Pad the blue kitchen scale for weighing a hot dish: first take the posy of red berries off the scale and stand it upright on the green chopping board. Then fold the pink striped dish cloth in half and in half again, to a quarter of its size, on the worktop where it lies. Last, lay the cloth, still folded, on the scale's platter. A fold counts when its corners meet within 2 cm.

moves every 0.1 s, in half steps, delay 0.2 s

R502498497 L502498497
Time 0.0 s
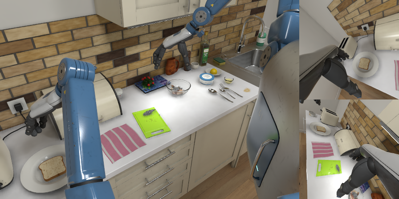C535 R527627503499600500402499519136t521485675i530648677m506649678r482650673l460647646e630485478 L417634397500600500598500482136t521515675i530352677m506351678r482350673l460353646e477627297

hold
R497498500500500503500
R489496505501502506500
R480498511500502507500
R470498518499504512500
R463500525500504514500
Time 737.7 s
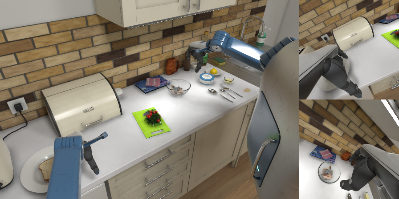C535 R564649553491596526467473590059t521511677i522622678m509562605r486557593l470556585e681633476 L430684407514597519557508419100t522516675i522352676m509438605r486443594l469445585e471611266

hold
hold
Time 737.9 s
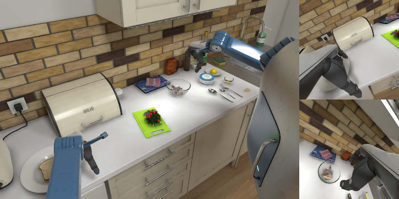C535 R564649553491596526467473590059t521511677i522622678m509562605r486557593l470556585e681633476 L430684407514597519557508419100t522516675i522352676m509438605r486443594l469445585e471611266

hold
hold
hold
hold
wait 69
done
